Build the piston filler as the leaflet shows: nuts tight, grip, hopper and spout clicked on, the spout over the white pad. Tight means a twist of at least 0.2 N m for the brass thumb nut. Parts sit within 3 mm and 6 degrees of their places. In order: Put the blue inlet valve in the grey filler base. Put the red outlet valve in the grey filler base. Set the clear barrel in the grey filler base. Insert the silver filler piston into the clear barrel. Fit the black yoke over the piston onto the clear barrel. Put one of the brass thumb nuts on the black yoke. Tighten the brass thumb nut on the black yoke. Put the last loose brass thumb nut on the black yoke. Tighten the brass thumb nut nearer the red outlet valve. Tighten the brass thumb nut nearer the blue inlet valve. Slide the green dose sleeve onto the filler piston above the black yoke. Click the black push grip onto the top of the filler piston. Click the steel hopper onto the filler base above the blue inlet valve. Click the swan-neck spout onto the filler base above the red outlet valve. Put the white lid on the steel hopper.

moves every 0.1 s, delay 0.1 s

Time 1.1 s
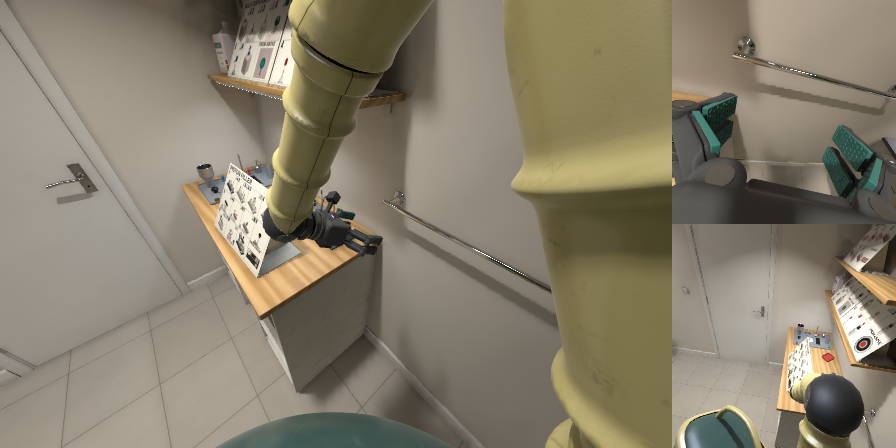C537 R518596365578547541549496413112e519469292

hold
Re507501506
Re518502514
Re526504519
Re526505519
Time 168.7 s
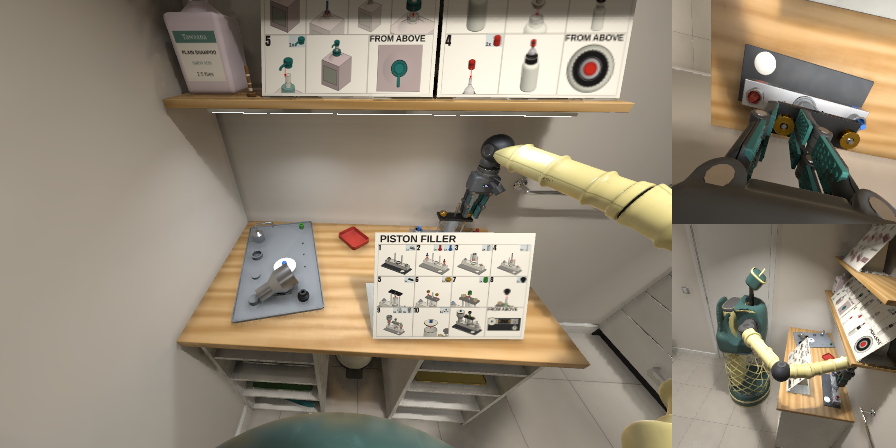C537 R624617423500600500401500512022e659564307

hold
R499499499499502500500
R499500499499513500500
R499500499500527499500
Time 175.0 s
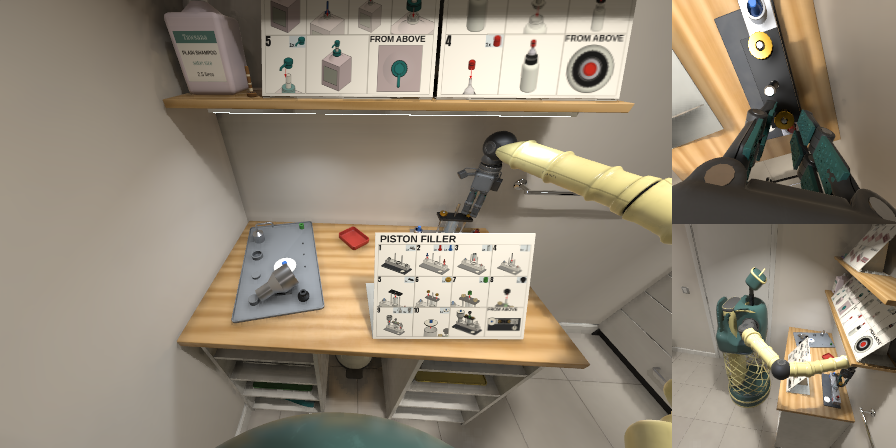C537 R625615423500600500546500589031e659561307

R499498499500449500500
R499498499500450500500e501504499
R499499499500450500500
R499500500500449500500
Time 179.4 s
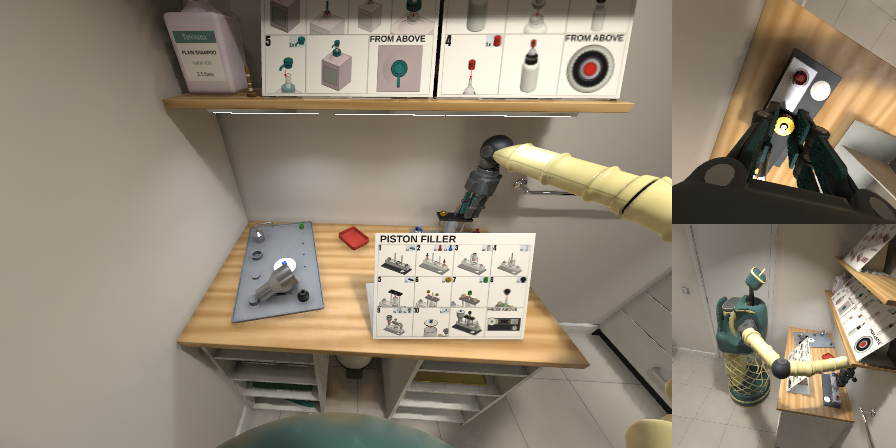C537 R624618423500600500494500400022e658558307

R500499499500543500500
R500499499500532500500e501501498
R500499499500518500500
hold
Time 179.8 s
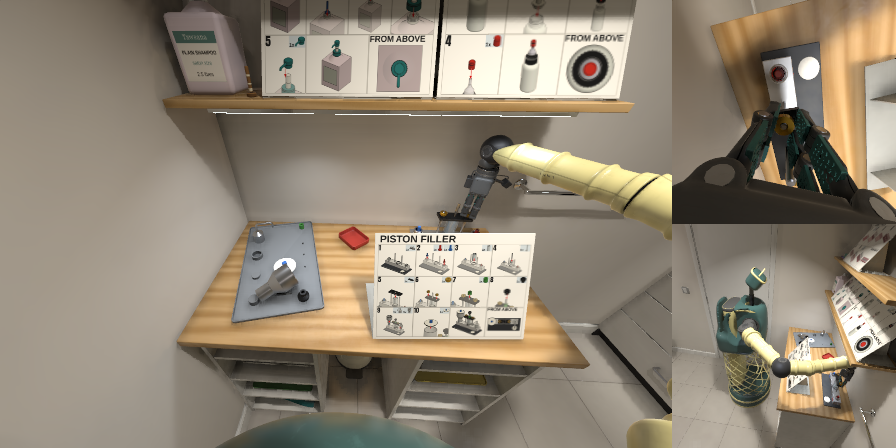C537 R624617423500600500441500419022e658557307

hold
R499499499500500500515
R499499499500500500509
hold
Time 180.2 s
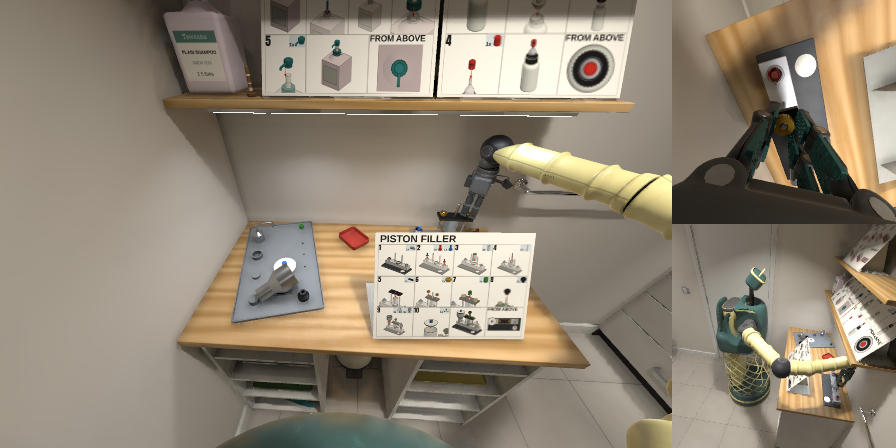C537 R624617423500600500439500421035e658557307

hold
hold
R501495499
R503490499
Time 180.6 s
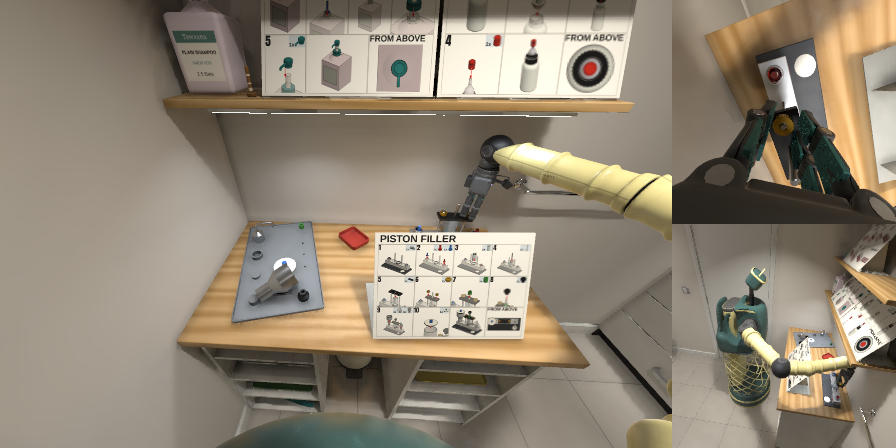C537 R625617422500600500439500421031e658557307

R502490500500491500500
R500495500500478500500
R499499500500466500500
R499500500500456500500
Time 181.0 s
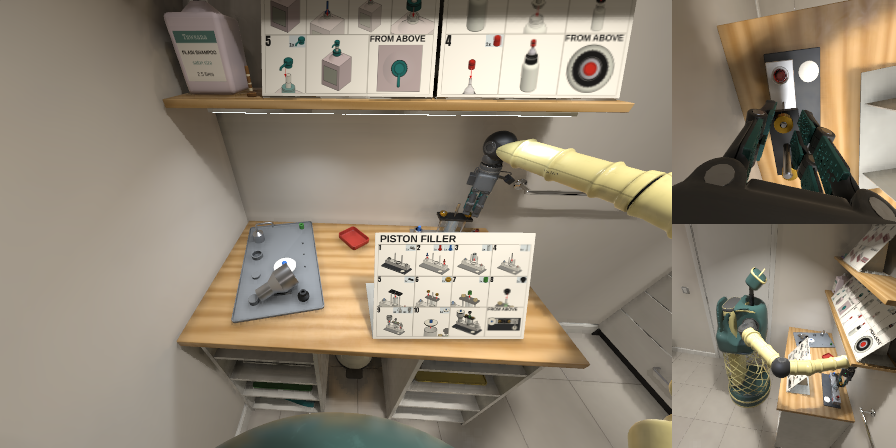C537 R625614422500600500465500406031e659556307

R499499500500449500500
R499499500500447500500e501505500
R499499500500448500500
R499500499500448500500
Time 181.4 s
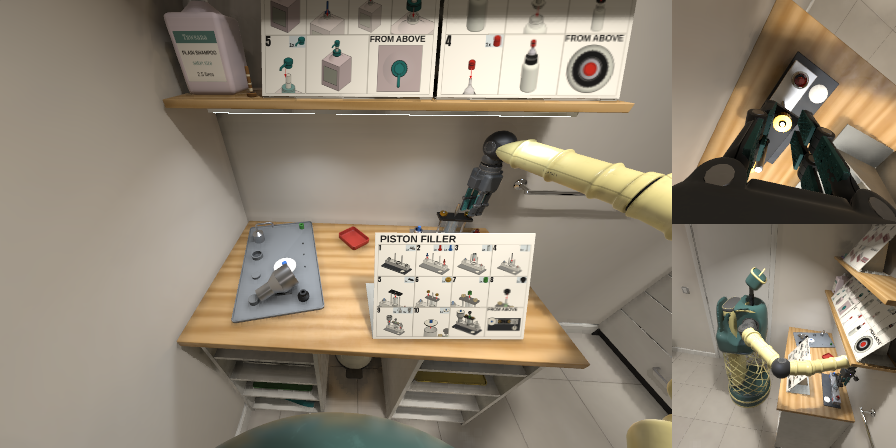C537 R625615423500600500540500408031e659558307

R499500499500447500500
R499500499500447500500e501505500
R499500500500448500500
R499500500500449500500
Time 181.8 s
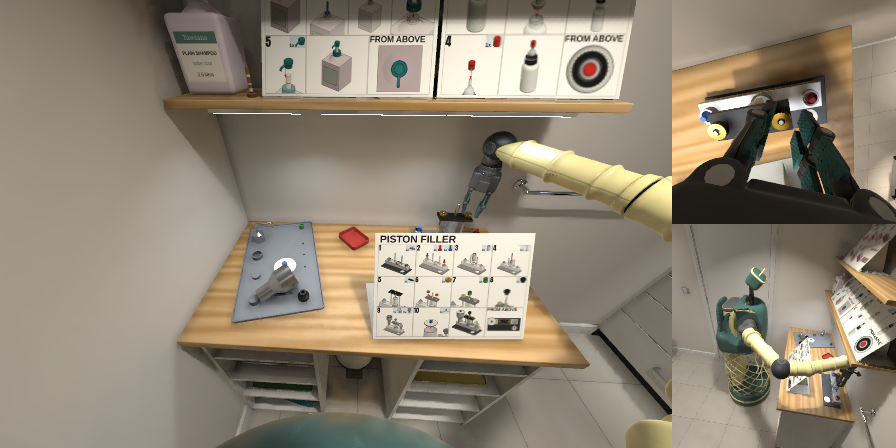C537 R625615422500600500589500455031e659559307

R499499500500450500500
R499499500500449500500
R499499500500449500500e501506499
R499499500500450500500
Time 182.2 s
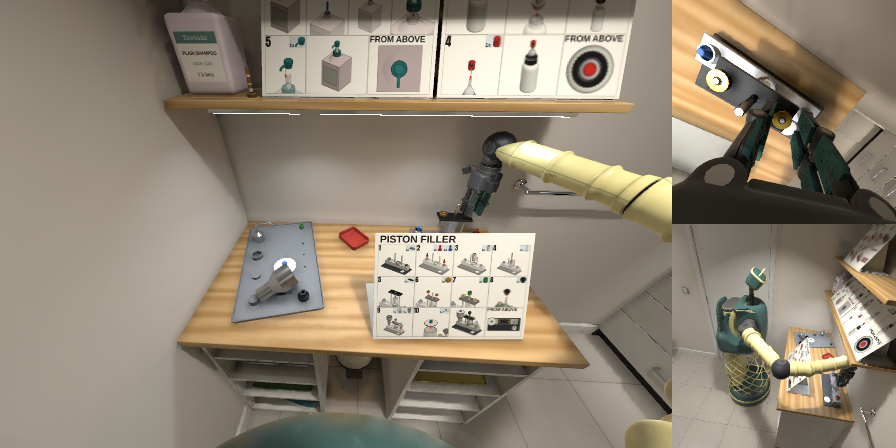C537 R625614423500600500592500538031e659560307

R500500499500449500500
R499499500500448500500
R499499499500449500500
R499499500500450500500
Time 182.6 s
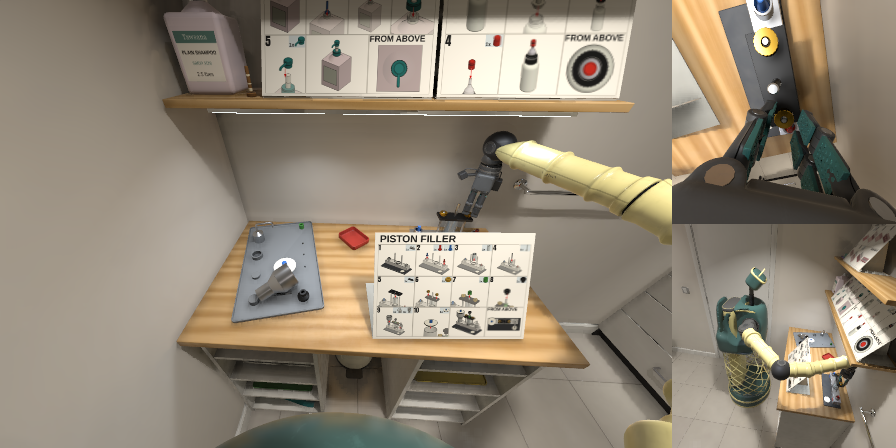C537 R625615423500600500540500592031e659561307

R500499500500449500500e501504499
R499499500500448500500
R499500499500448500500
R499499499500449500500
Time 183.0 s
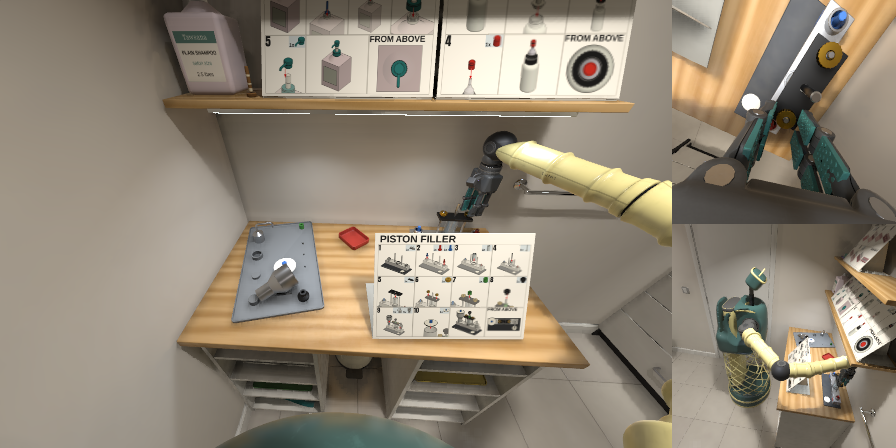C537 R625615423500600500464500593031e659562307

R499499499500448500500
R499499500500449500500e500505501
R499500501500451500500
R499500500500457500500
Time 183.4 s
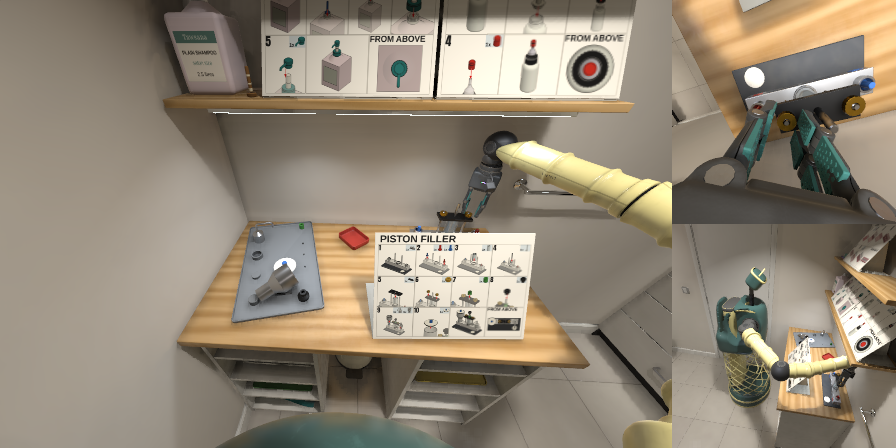C537 R625615422500600500410500543031e659563307

R499500500500466500500
R497503500500481500500
R496507500
R497507500
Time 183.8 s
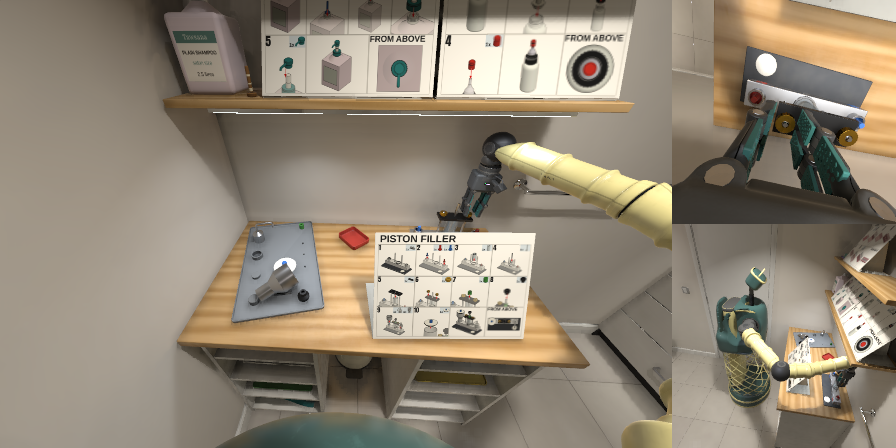C537 R624616423500600500401500513031e659564308

R499504500500500500469
hold
hold
hold
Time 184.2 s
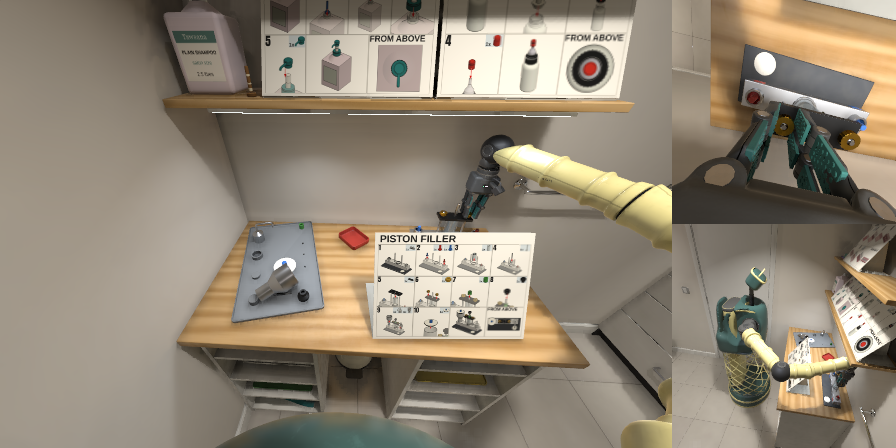C537 R624617423499600500401500512022e659564308

R499500499500503499500
R499499499500514499500
R499499499500526500500
R499499499500538500500
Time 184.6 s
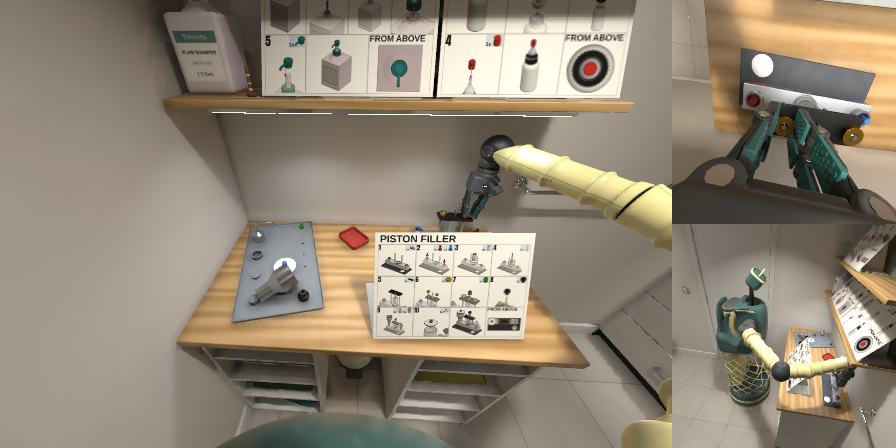C537 R624617423500600500405500532022e659563307

R499499499500546500500e500502501
R499499499500550500500
R499499499500551500500
R499499499500551500500
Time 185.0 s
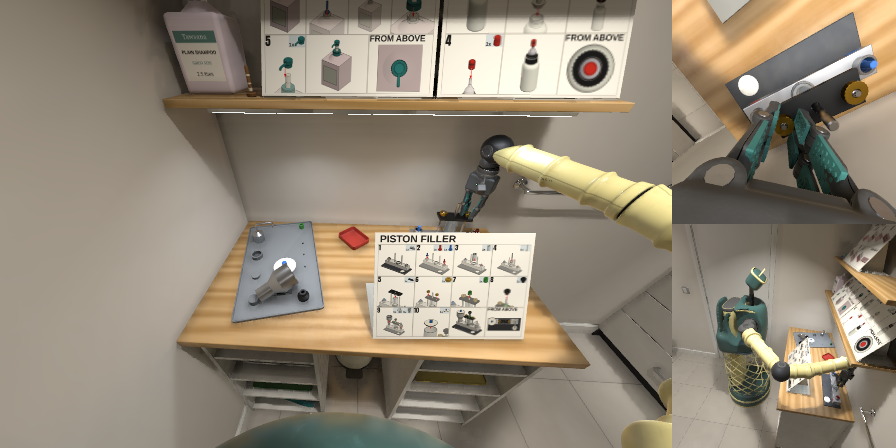C537 R624617423500600500450500587022e659563307

R499499499500550500500
R499499499500550500500
R499499499500551500500e500500500
R499499499500552500500
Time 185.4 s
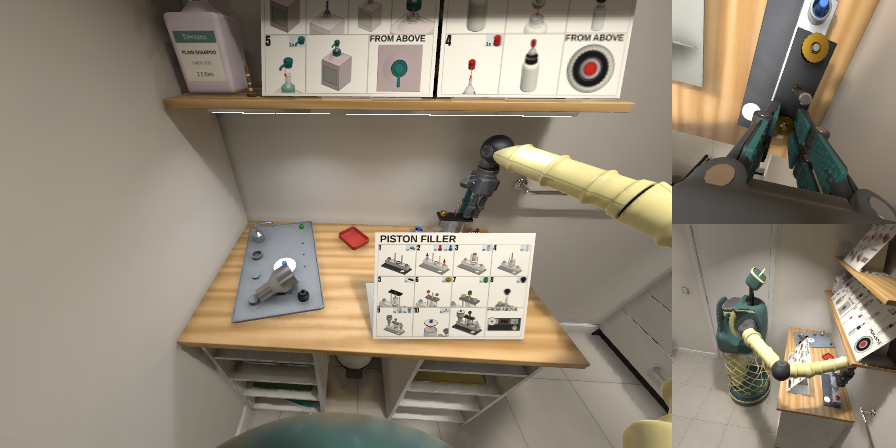C537 R624617423500600500522500597022e659562307

R499499499500553500500
R500499499500552500500
R500499499500552500500e500501501
R500499499500551500500
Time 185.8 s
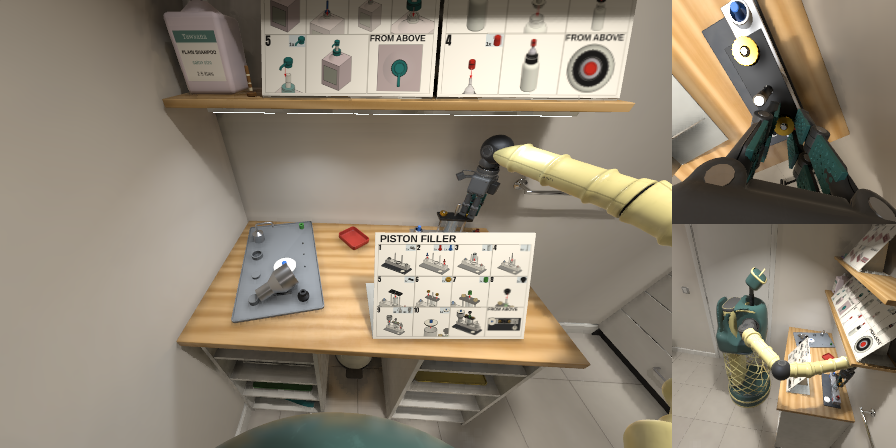C537 R624617423500600500579500561022e659561307

R500499499500551500500
R500499499500552500500
R500499498500552500500
R500499498500553500500
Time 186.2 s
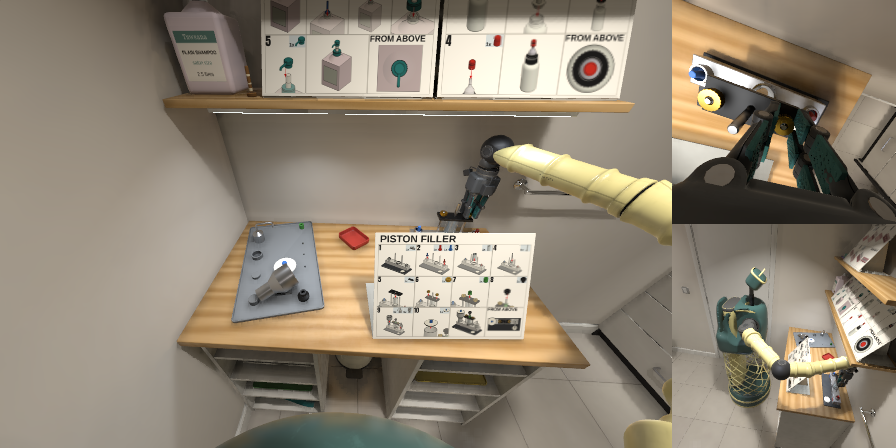C537 R624618423500600500598500479022e659560307

R499499499500552500500e500500500
R500499499500552500500
R500499499500552500500
R499499499500552500500
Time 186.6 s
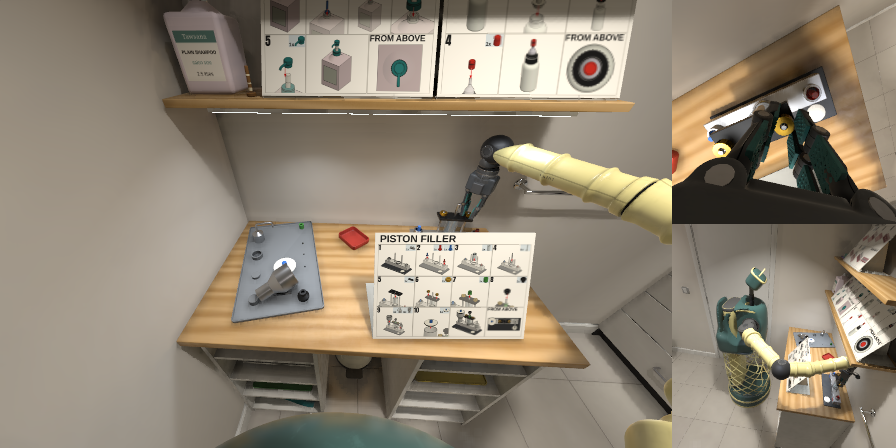C537 R624617423500600500554500416022e659559307

R499499499500551500500
R499499499500551500500e500499500
R499499499500551500500
R499499499500549500500
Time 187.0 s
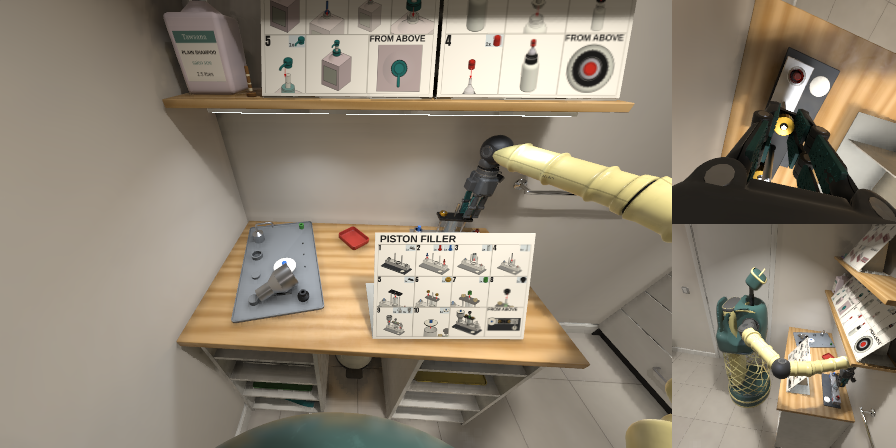C537 R624618423500600500483500402022e658558307

R499499499500542500500
R500499499500532500500
R500499499500518500500
hold
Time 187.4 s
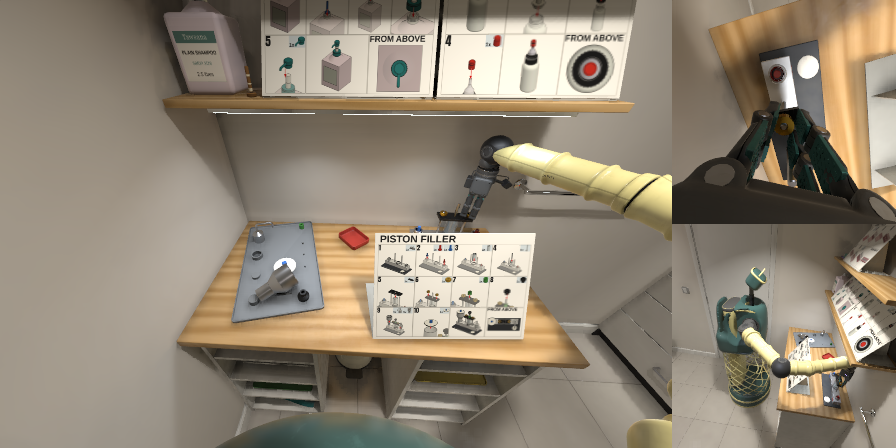C537 R624618423500600500441500419022e658557307

hold
R499499499500502500515
R499499499500502500509
R500499499
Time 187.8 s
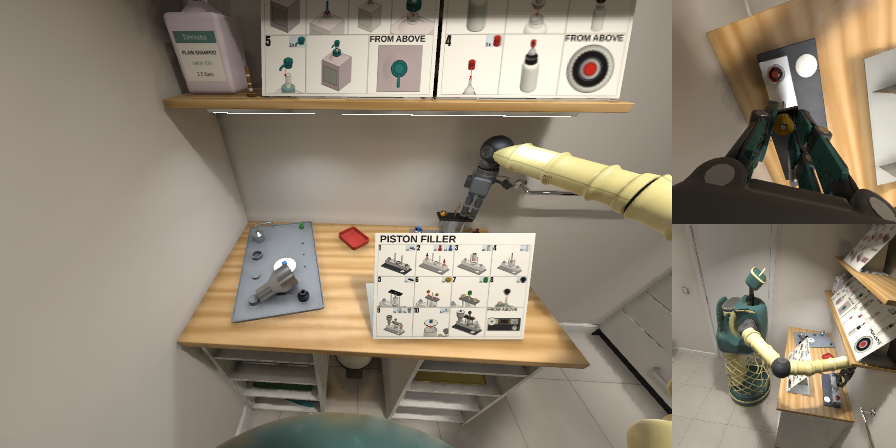C537 R624618423500600500440500420035e658557307

R500500500
hold
R498499500499495500500
R498499499500486500500
